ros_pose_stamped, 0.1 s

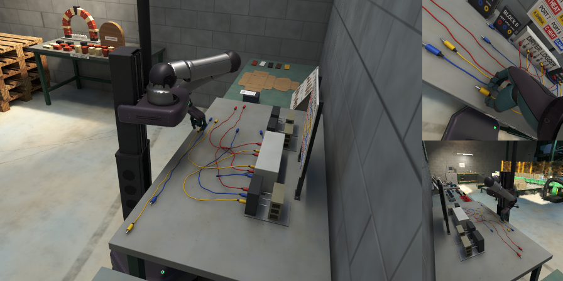R 170 305 32, 0 0 -100, 99 -16 0, 25, tips 15 27 124, 24 66 126, 7 67 125, -10 40 66, -22 39 60. Base. Camera 400 -1215 855, -9 86 -51, 99 13 5
pose: {position: {x: 0.1698, y: 0.3047, z: 0.0317}, orientation: {x: 0.762, y: 0.647, z: -0.001, w: 0.002}}
gripper: {position: 0.0246}
thumb: {thumb_x: 0.0152, thumb_y: 0.0269, thumb_z: 0.1244}
index: {index_x: 0.0238, index_y: 0.0663, index_z: 0.1257}
middle: {middle_x: 0.0065, middle_y: 0.0667, middle_z: 0.1252}
ring: {ring_x: -0.0098, ring_y: 0.0403, ring_z: 0.0656}
little: {little_x: -0.0216, little_y: 0.0388, little_z: 0.0598}
base: {forward: 0.0000, left: 0.0000, turn_left: 0.000}

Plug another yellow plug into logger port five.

pose: {position: {x: 0.1694, y: 0.3046, z: 0.0167}, orientation: {x: 0.762, y: 0.647, z: -0.001, w: 0.001}}
gripper: {position: 0.0247}
thumb: {thumb_x: 0.0152, thumb_y: 0.0270, thumb_z: 0.1244}
index: {index_x: 0.0238, index_y: 0.0662, index_z: 0.1257}
middle: {middle_x: 0.0065, middle_y: 0.0671, middle_z: 0.1257}
ring: {ring_x: -0.0098, ring_y: 0.0402, ring_z: 0.0654}
little: {little_x: -0.0214, little_y: 0.0388, little_z: 0.0599}
base: {forward: 0.0002, left: 0.0000, turn_left: 0.000}
